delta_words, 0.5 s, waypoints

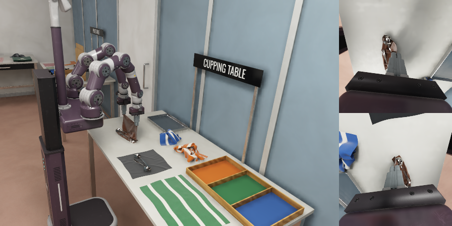R -190 731 1657, -1 100 0, -85 -1 -53, 2. L -309 728 1846, 0 100 0, 85 0 53, 2. Base. Camera 885, 2 36 93, 100 -6 0

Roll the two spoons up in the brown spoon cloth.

R right 40 down 46 away 25 tipaway 0 close 2 L right 41 down 48 away 26 tipaway 0 close 2 B500500500
